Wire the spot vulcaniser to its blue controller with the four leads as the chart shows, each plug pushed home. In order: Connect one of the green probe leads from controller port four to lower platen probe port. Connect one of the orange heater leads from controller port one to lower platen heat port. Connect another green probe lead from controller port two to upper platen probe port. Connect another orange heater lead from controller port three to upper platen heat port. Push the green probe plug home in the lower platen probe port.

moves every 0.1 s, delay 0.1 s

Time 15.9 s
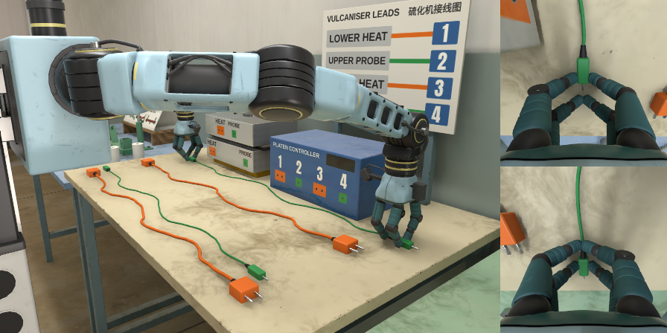C516 R572589437500600500581500559000t519492628i519504627m481513630r481487630e511510397 L443588607499600501419500441011t519512631i519486631m481493628r481505628e377513571

L483501487
Rt500512494i500484491m500474486r500527486 L486502490
Rm500474487r500526487 L491501493
Rt500511495i500485492m500475487 Lt500493497i500512495m500505498r500495498
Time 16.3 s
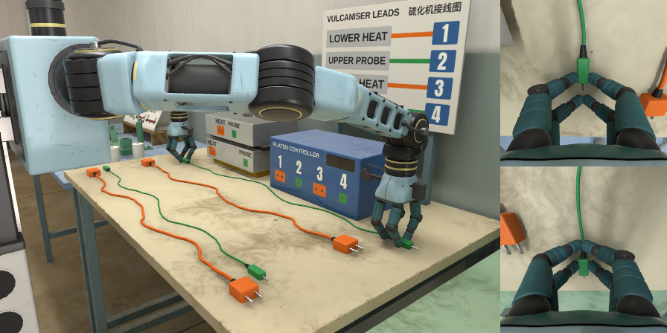C516 R572589437500600500581500559000t519492628i519504627m481513630r481487630e511510397 L438589603499600501419500441011t519512631i519486631m481493628r481505628e370512571

Rr500525487 Lt500498499i500504498m500502499r500498499
Ri500486492 Lt500501500i500499500m500499500r500501500
Rm500476488r500525488 Lt500503500i500497500m500497500r500503500
Rt500510495i500487493r500524488 Lt500505500i500495500m500495500r500505500
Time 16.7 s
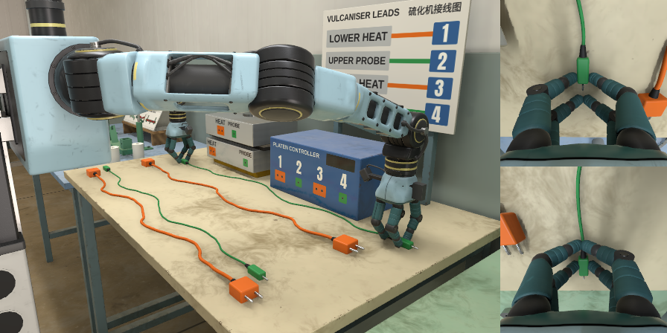C516 R572589437500600500581500559000t519492629i519504627m481513630r481487630e511510397 L437589602499600501419500441014t519514631i519484631m481492629r481507629e369512571

Rm500477489r500523489 Lt500510500i500490500m500489502r500513502
Rt500509496i500488494 Lt500508500i500494500m500488502r500513502
Rm500478490 Lm500490502r500511502
Rr500522490 Lt500501500m500494501
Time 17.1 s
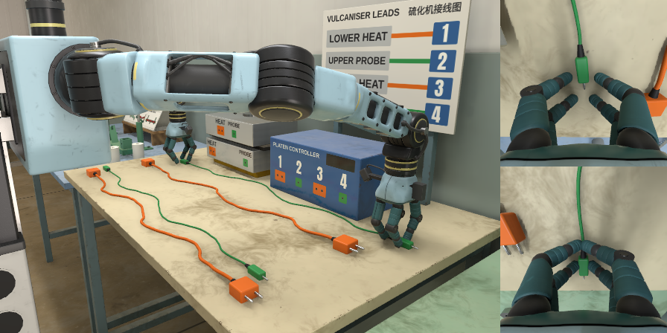C516 R572589437500600500581500559000t519492629i519504627m481513630r481487630e511510397 L437589602499600501419500441030t519523631i519476631m481482630r481518630e369512571

hold
Ri500489494m500479490 Lr500502500
Rt500507497i500489495r500521491 Lm500499500
Ri500490495m500480491 Lr500501500
Rm500481491r500520491 Lm500499500
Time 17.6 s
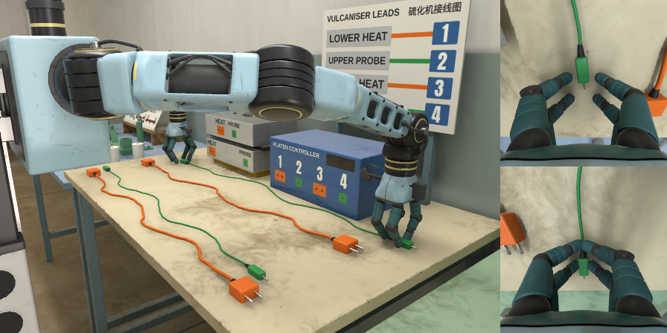C516 R572589437500600500581500559000t519492629i519504627m481513631r481486631e511510397 L437589602499600500419500441031t519523631i519476631m481478631r481522631e369512571

Ri500491495
Rt500506498i500491496m500482492r500519492
Ri500492496
hold
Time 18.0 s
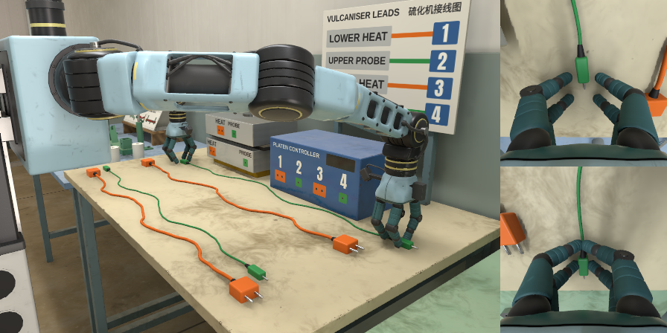C516 R572589437500600500581500559000t519492629i519504628m481513631r481486631e511510397 L436589602499600500419500441031t519523631i519476631m481477631r481523631e369512571

Ri500492497m500483493r500518493
Rt500505498i500494497m500484494r500517493 Lt500499500i500502500
Rt500504498i500494498m500485494r500516494 L501498497t500496499i500507498m500506499r500494499
Ri500495498r500515494 L503497495500499500500t500499500i500501500m500500501r500500501
Rm500486494 L506496491500497500500m500500501
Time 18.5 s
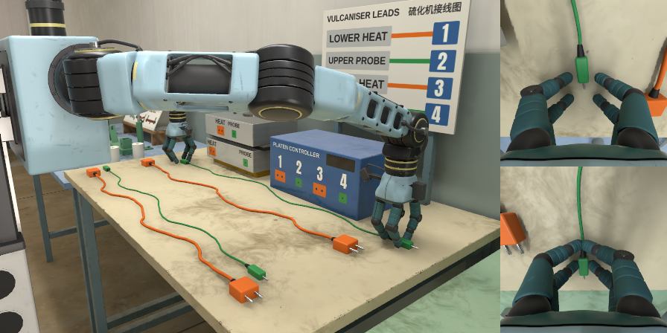C516 R572589437500600500581500559000t519492629i519504628m481513631r481486631e511510397 L436589602499600500419500441028t519522631i519478631m481478631r481522631e369512571

Rt500503499i500496498m500487495r500514495 L509497487500495500500r500502500
L512497484500494500500i500499500m500499500r500501500
Rr500513495 L513498483500494500500
Rt500503499i500497499m500488495 L513499483500494500500
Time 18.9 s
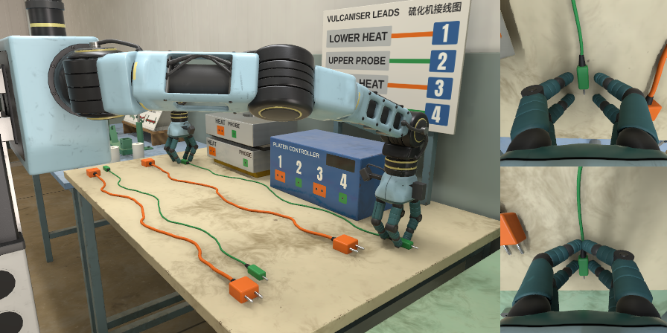C516 R572589437500600500581500559000t519492629i519505628m481513631r481486631e511510397 L439588599499600500421500438028t519522631i519478631m481478632r481522631e370512571

Rt500502499 L513501484500494500500
L511502487500495499500
Rr500512495 L508503490500496499500
Rm500488496
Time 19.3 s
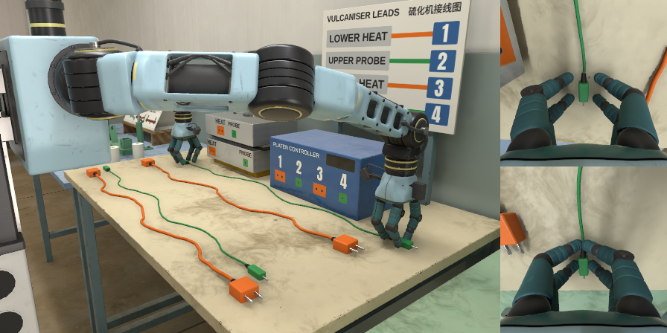C516 R572589437500600500581500559000t519492629i519505628m481513631r481486631e511510397 L443588595499600500425499434027t519522631i519478631m481478631r481522631e372512571

Ri500498499 L502501497
L500500499500499500500
Ri500497499 L500499499e503497500
hold
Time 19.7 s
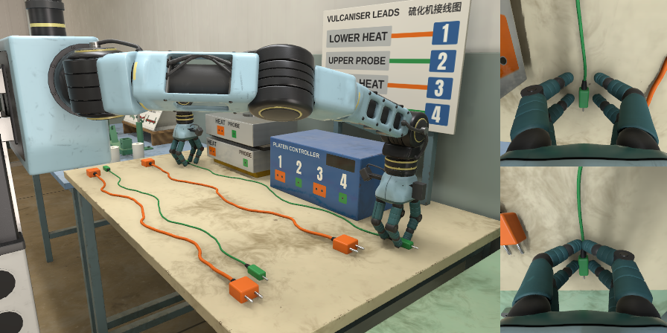C516 R572589437500600500581500559000t519492629i519505628m481513631r481486631e511510397 L444589594500600500427500432027t519522631i519478631m481478631r481522631e373513571

Lt500495500i500505500m500506500r500495500
hold
Ri500498499 Lt500495500i500505500r500495500
Lt500495500i500505500m500506500r500495500
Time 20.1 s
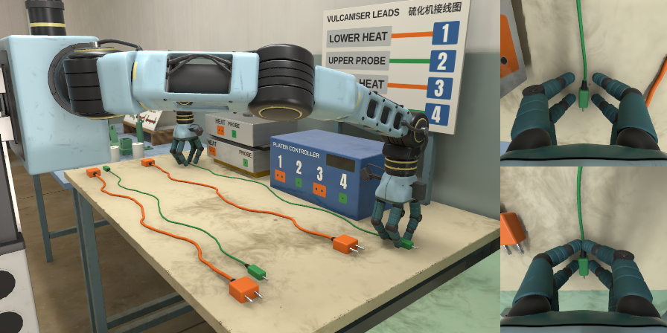C516 R572589437500600500581500559000t519492629i519505628m481513631r481486631e511510397 L444589593500600500427500431021t519518631i519481631m481481631r481519631e373512571

Rr500512496 Lt500495500i500505500m500505500r500495500
Lt500495500i500505500m500506500r500495500
Lt500495500i500505500m500501500r500499500
Lt500495500i500505500
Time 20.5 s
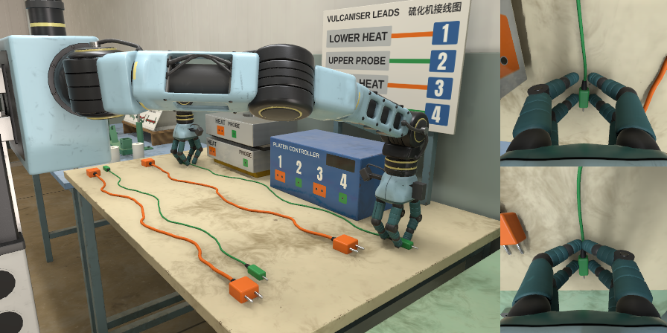C516 R572589437500600500581500559000t519492629i519505628m481513631r481486631e511510397 L444589593500600500427500431010t519513631i519487631m481486632r481515632e373512571

Lt500495500i500505500m500500499r500500499
Lt500495500i500505500
Lt500495500i500505500
Rm500489496 Lt500494500i500506500
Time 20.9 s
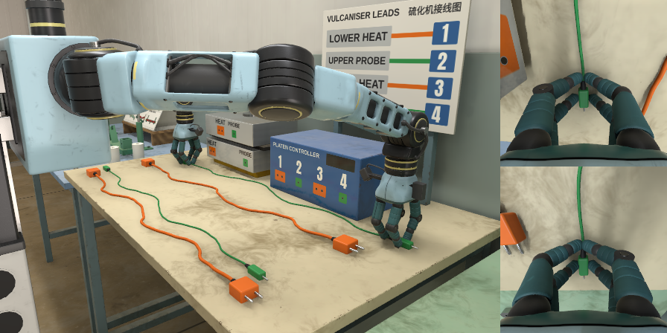C516 R572589437500600500581500559000t519492629i519505628m481513631r481486632e511510397 L444589593499600500427500431000t519508632i519491631m481485632r481516631e373512571

Lt500493499i500507499
Lt500497499i500508499
Lt500488494i500517492m500514495r500487495
Lt500480488i500528483m500525487r500475488
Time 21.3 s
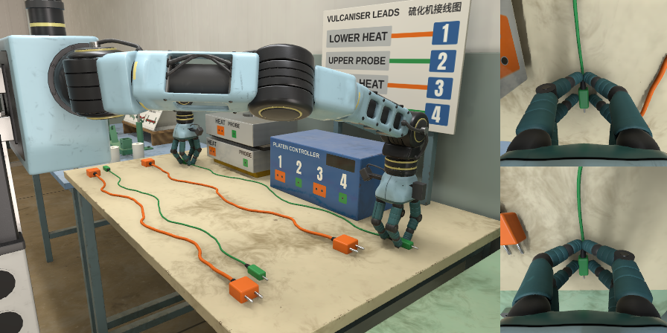C516 R572589437500600500581500559000t519492629i519505628m481513631r481486632e511510397 L444589593500600500427500431000t519506633i519491633m481485631r481516631e373512571

Lt500474485i500534476m500532482r500468483
Lt500475484r500469482
Lt500475485m500531482
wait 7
R498498499500499500500t500503499i500496499m500487495r500514495 L499498498500501500500
R496496499500498500500t500505498i500493497m500484493r500517493 L500496497500503500500
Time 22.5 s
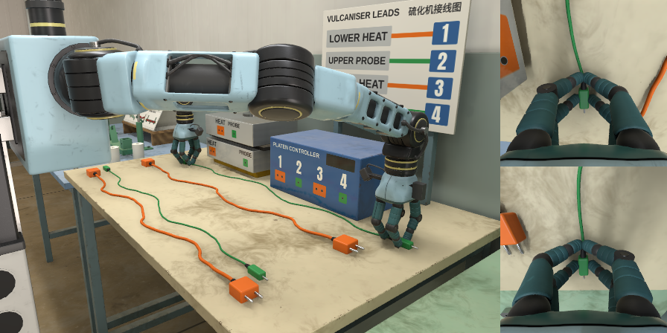C516 R572589437500600500581500559000t519492629i519505628m481513631r481486632e511510397 L444589593500600500427500431000t518505632i519494632m481488630r481514630e373512571

R493492499500496500500t500507497i500490495m500481491r500520491 L501492494500505500500
R490489499500494500500t500509496i500487493m500477489r500523489 L503488491500507500500
R487485499500492500500t500516492i500478486m500468481r500533481 L505484487500509500500
R484483499500490500500t500517491i500476484m500466479r500535479 L507482483500511500500
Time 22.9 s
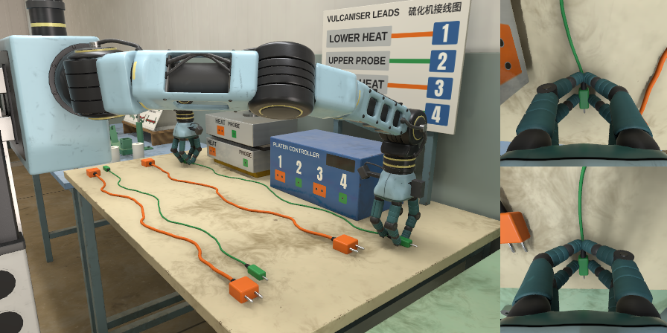C516 R572588437500600499579500561000t519493629i519505628m481513631r481486632e510509395 L445588593499600500425500434000t518505632i519494632m481488630r481514630e373511571

R483484500500487501500t500517490i500475483m500466478r500535478 L509484480500514500500
R482487502500485501500m500465478r500535478 L511487478500516500500
R481492503500483501500 L512491477500518500500
R481494505500482500500 L512494475500519500500
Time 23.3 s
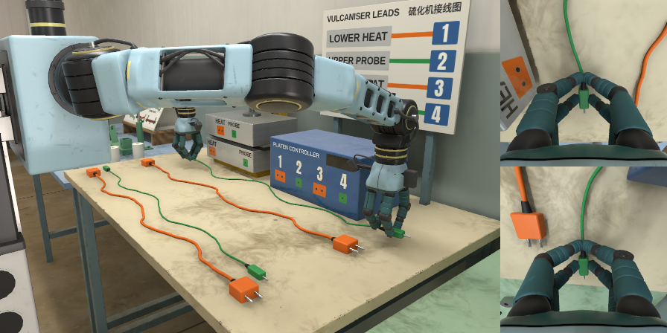C516 R567583437500600499571500571000t519494629i519504628m481513631r481487631e509506390 L448582587500600501417500445000t518505632i519493632m481488630r481514630e374510571

R480496505500481500500 L511496475500520500500
R479496505500481500500 L511497475500521500500
R479496506500481501500e498499494 L510497476499521500500e512496499
R480497506500481501500e497496494 L510497476499521500500
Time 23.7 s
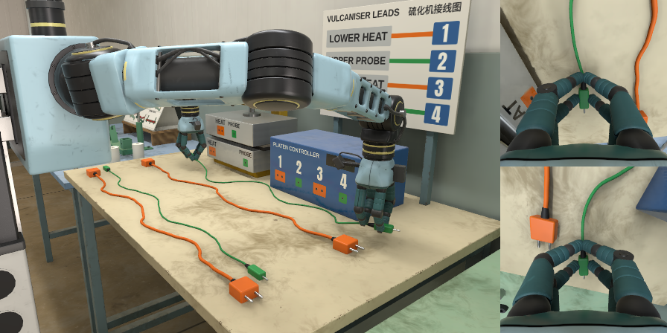C516 R561582439500600499556500583000t519494629i519504628m481513631r481487631e508505387 L452581580499600501407500463000t519505632i519493632m481488630r481514630e376510571

R481497507500481501500 L511497477499521500500
R481498508500480500500 L511498478500521500500
R481497508500480500500 L512499477500521500500
R482497508500480500500 L512498477500521500500
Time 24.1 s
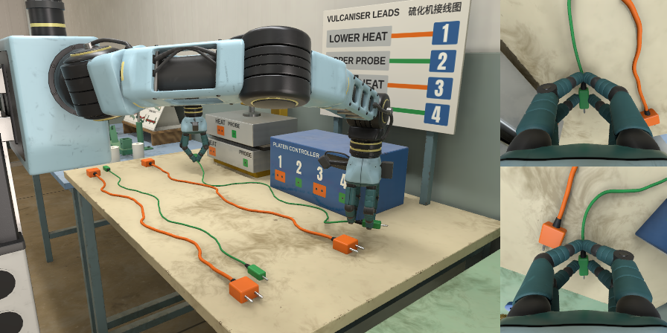C516 R555581441500600499538501593000t519494629i519504628m481513631r481487631e508504385 L455580572499600501401500485000t519505632i519494632m481488630r481514630e380508571

R483497508500481500500 L512498477500521500500
R483498509500481501500 L513498477500521500500
R484498510500481501500 L513498478500521500500
R485499510500481501500 L513498478500521499500
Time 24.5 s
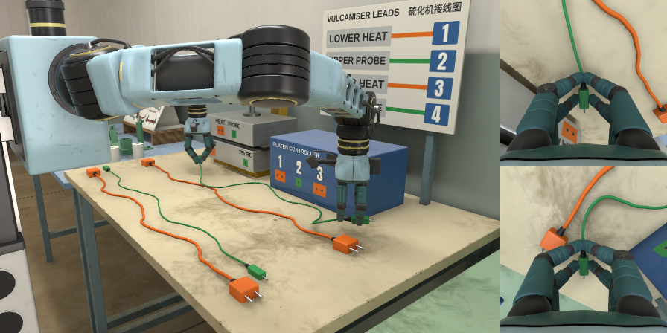C516 R550580444501600499518501598000t519494629i519504628m481513631r481487631e507504383 L459580565499600501400499507000t519505632i519494632m481488630r481514630e384508571

R486499511500481500500 L513499479500521499500
R486499511501481500500 L513499480500521499500
R486499512501481500500 L514499480500521500500
R486499512501481500500e502495507 L514499480500521500500
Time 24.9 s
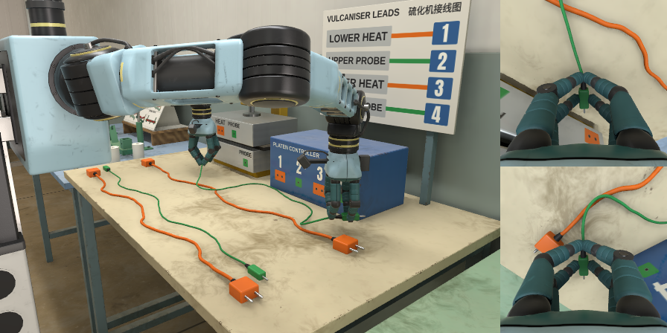C516 R547580447500600499500501600000t519494629i519504628m481513631r481487631e507504384 L463579560500600501404500526000t519505632i519494632m481488630r481514630e388509570

R488499513500480500500e503495510 L515499479500521500500
R490499514500480500500e503497510 L516499480500521500500
R492499515500481500500e504498513 L517499481500520500500
R493499516500482500500e504501513 L518499482500520500500
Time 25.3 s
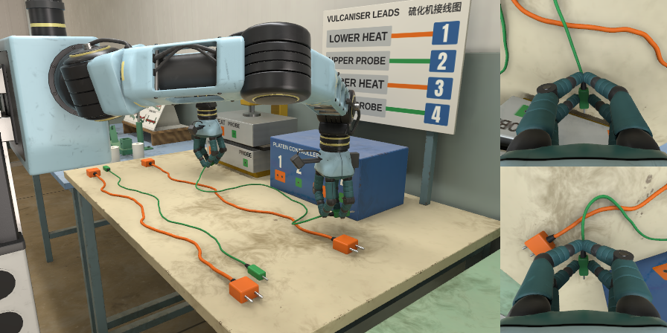C516 R543580451500600500477500597000t519494629i519504628m481513631r481487631e508503386 L468579553500600501413499549000t519505632i519494632m481488630r481514630e394509568

R495499516500483500500e504500514 L519500483500518499500
R495499516500484500500 L519500484500517499500
R496499515500486500500 L518500486500516499500
R496499515500487500500 L516499488500514500500
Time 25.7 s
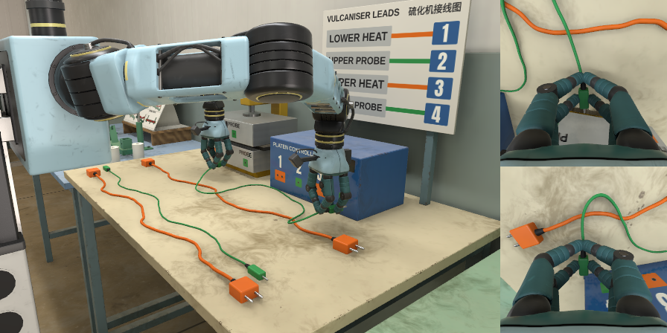C516 R541580456500600500460500591000t519494629i519504628m481513631r481487631e509503389 L474579548500600501425499566000t519505632i519494632m481488631r481513630e401509566

R497499513500489500500 L515499490500512500500
R497499512500490500500 L513499492500511500500
R498499510501492500500 L511499494500509499500
R498499508501493500500 L509500495500508499500
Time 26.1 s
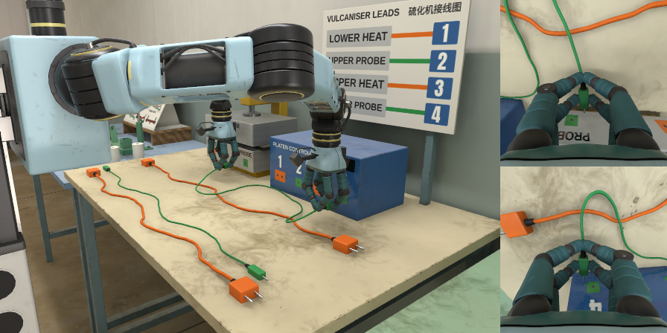C516 R540580461500600499448500585000t519494629i519504628m481513631r481487631e510503393 L479579544500600501435499576000t519505632i519494632m481488631r481513630e406510563

L507500496
R498499503500496500500 L505500497500504499500
hold
L500500499
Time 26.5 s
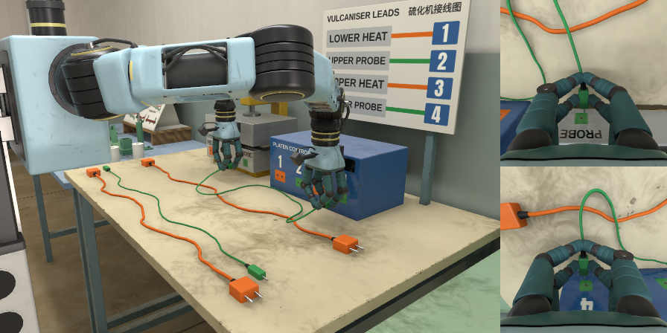C516 R540580463500600500443500582000t519494628i519504628m481513631r481487631e510503395 L482579543501600501440500580000t519505632i519494632m481488631r481513630e409510562

L499500499500501500500
hold
hold
hold
hold
